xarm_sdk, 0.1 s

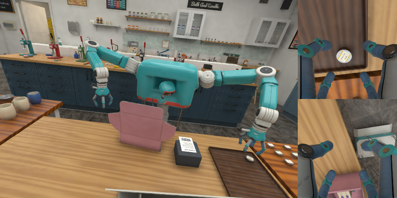R 310 -369 956, 0 0 -100, -59 81 1, 66, tips 0 -40 123, 39 0 123, 0 40 123, -40 0 123. L 316 540 888, 0 -1 -100, -67 -74 1, 72, tips 0 43 123, 43 0 123, 0 -43 123, -42 0 123. Base. Camera 1019 99 1387, -89 -20 -41, -26 96 9
right.set_servo_cartesian([309.8, -369.2, 956.2, 179.7, 0.0, -143.9])
right.set_gripper_position(448)
right.move_thumb(0.0, -39.8, 123.2)
right.move_index(39.2, 0.0, 123.3)
right.move_middle(0.0, 40.0, 123.2)
right.move_ring(-40.0, 0.0, 123.4)
left.set_servo_cartesian([316.5, 539.8, 888.2, 179.7, -0.1, -41.9])
left.set_gripper_position(487)
left.move_thumb(0.0, 42.7, 122.9)
left.move_index(42.9, 0.0, 122.7)
left.move_middle(0.0, -42.9, 123.0)
left.move_ring(-42.5, 0.0, 123.1)
base.move(0.0, 0.0, 0.0)

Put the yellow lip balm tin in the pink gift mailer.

right.move_thumb(0.0, -39.4, 123.1)
right.move_index(38.8, 0.0, 123.2)
right.move_middle(0.0, 39.3, 123.2)
right.move_ring(-39.4, 0.0, 123.4)
left.set_servo_cartesian([322.8, 563.2, 870.5, 179.9, 0.0, -41.9])
left.set_gripper_position(490)
left.move_thumb(0.0, 42.1, 123.2)
left.move_index(43.3, 0.0, 122.7)
left.move_middle(0.0, -42.6, 123.2)
left.move_ring(-42.8, 0.0, 123.1)
base.move(-0.2, 0.0, 0.0)
